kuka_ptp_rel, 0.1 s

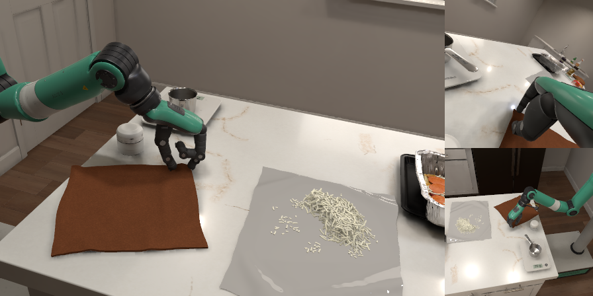R joints 6 10 110 18 -86 -26, 636 25 23, 2 0 -100, 91 41 2, 10, tips 21 37 153, 23 80 155, 9 54 92. Camera 904 -684 544, -21 82 -53, 96 29 7

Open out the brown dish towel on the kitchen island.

PTP_REL {A1 0.13, A2 -0.18, A3 0.17, A4 0.08, A5 -0.02, A6 -0.11}
GRIP(5.7)
SET_thumb({thumb_x 0.0, thumb_y 1.4, thumb_z -0.1})
SET_index({index_x 0.2, index_y -2.1, index_z 0.1})
